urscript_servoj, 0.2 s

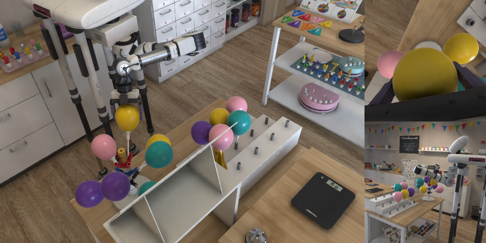R joints -31 106 69 140 81 81 -60, 492 -258 1088, 21 -27 -94, 80 60 0, 105. Torso joints 687. Base. Camera 1327 -838 2004, -48 53 -70, 77 63 -5
servoj([-0.5383, 1.8538, 1.2063, 2.4390, 1.4144, 1.4068, -1.0539])
rq_move(11)
set_torso([0.687])
set_base([0.000, 0.000, 0.0000])

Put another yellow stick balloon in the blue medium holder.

servoj([-0.5398, 1.8528, 1.2083, 2.4390, 1.4175, 1.4056, -1.0516])
rq_move(23)
set_base([0.000, 0.000, -0.0001])
